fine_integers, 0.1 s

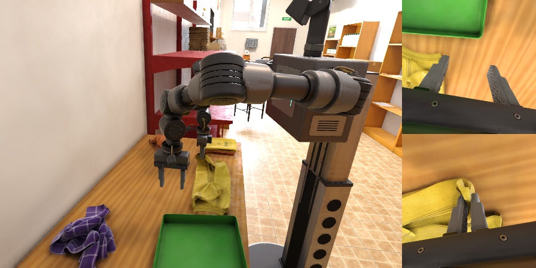R 416 -213 869, 0 0 -100, -20 -98 0, 7. L 554 177 952, 0 0 -100, 98 -21 0, 60. Base. Camera 526 892 1414, -8 -93 -36, -100 7 4
41604,-21340,86898,-31249,3218,28,724,55373,17709,95197,-24426,-19736,-31,6040,0,0,0

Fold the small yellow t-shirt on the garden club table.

41362,-23640,85982,-31261,3210,48,782,55393,17708,95186,-24423,-19739,-37,6040,4,0,0
